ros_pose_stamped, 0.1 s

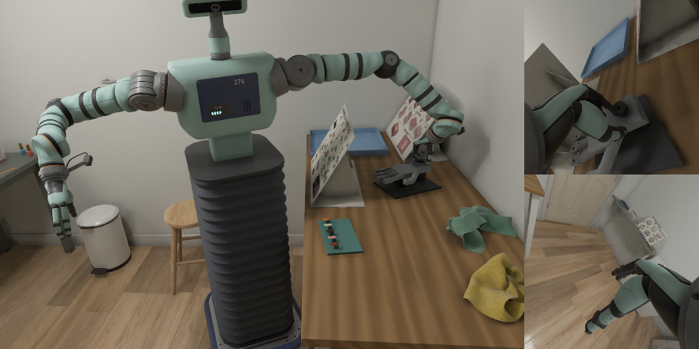R 285 -478 223, 0 0 -100, 100 0 0, 81, tips 13 -10 103, 18 89 104, 3 90 105. L 112 694 98, 0 0 -100, 96 28 0, 19, tips 13 -18 105, 13 -62 105, 5 -37 62. Base. Camera 1165 -184 676, -88 21 -42, 27 96 -8
right_pose: {position: {x: 0.2848, y: -0.4777, z: 0.2225}, orientation: {x: -0.707, y: -0.707, z: 0.000, w: 0.001}}
right_gripper: {position: 0.0806}
right_thumb: {thumb_x: 0.0126, thumb_y: -0.0103, thumb_z: 0.1033}
right_index: {index_x: 0.0178, index_y: 0.0890, index_z: 0.1043}
right_middle: {middle_x: 0.0034, middle_y: 0.0895, middle_z: 0.1053}
left_pose: {position: {x: 0.1125, y: 0.6938, z: 0.0979}, orientation: {x: 0.601, y: 0.799, z: 0.000, w: 0.003}}
left_gripper: {position: 0.0188}
left_thumb: {thumb_x: 0.0127, thumb_y: -0.0177, thumb_z: 0.1046}
left_index: {index_x: 0.0127, index_y: -0.0616, index_z: 0.1052}
left_middle: {middle_x: 0.0053, middle_y: -0.0365, middle_z: 0.0620}
base: {forward: 0.0000, left: 0.0000, turn_left: 0.000}

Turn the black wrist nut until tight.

right_pose: {position: {x: 0.2847, y: -0.4782, z: 0.2224}, orientation: {x: -0.707, y: -0.707, z: 0.000, w: 0.001}}
right_thumb: {thumb_x: 0.0126, thumb_y: -0.0102, thumb_z: 0.1033}
right_middle: {middle_x: 0.0034, middle_y: 0.0894, middle_z: 0.1053}
left_pose: {position: {x: 0.1071, y: 0.7183, z: 0.0980}, orientation: {x: 0.601, y: 0.799, z: 0.002, w: 0.002}}
left_gripper: {position: 0.0190}
left_thumb: {thumb_x: 0.0121, thumb_y: -0.0174, thumb_z: 0.1045}
left_index: {index_x: 0.0127, index_y: -0.0615, index_z: 0.1052}
left_middle: {middle_x: 0.0052, middle_y: -0.0366, middle_z: 0.0614}
base: {forward: 0.0000, left: -0.0001, turn_left: 0.000}
